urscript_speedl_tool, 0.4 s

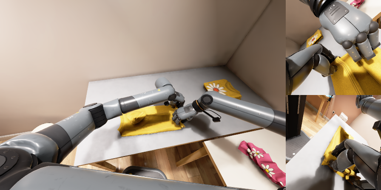R 220 594 273, 0 100 0, -99 0 -10, 7, tips 18 37 121, 25 60 123, 6 61 124, -14 58 121. L 211 595 380, 1 100 -1, -99 1 -11, 7, tips 17 -38 122, 25 -60 124, 6 -62 124, -14 -58 121. Base. Camera 1406, 0 78 63, 100 0 0

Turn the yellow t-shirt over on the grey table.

speedl(in_tool([0.000, 0.014, -0.068, 0.00, 0.00, 0.00]), a=5) # right
rq_move(255) # right
set_thumb([0.000, 0.000, 0.000]) # right
set_index([0.000, 0.000, 0.000]) # right
set_middle([0.000, 0.000, 0.000]) # right
set_ring([0.000, 0.000, 0.000]) # right
speedl(in_tool([0.001, 0.014, -0.066, -0.02, 0.00, -0.01]), a=5) # left
rq_move(255) # left
set_thumb([0.000, -0.003, 0.000]) # left
set_index([0.000, 0.003, 0.000]) # left
set_middle([0.000, 0.000, 0.000]) # left
set_ring([0.000, 0.002, 0.000]) # left
set_base([0.000, 0.000, 0.000])
